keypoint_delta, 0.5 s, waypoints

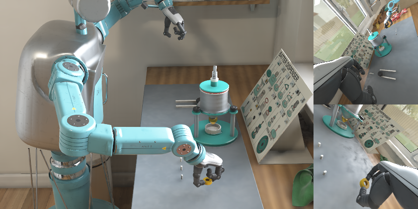R 133 821 1093, 0 100 0, 88 0 47, 12, tips 18 28 107, 18 65 108, 7 45 62. L 60 594 1810, 0 100 0, -74 0 67, 25, tips 17 -19 107, 16 -74 108, 6 -44 74. Base. Camera 865, -1 45 89, 100 3 0

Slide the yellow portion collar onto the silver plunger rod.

R510335569510499505489499494t499502498i501495498m500500500 L500500500503500497497500503t500500500i500500500m500500500 B500500500
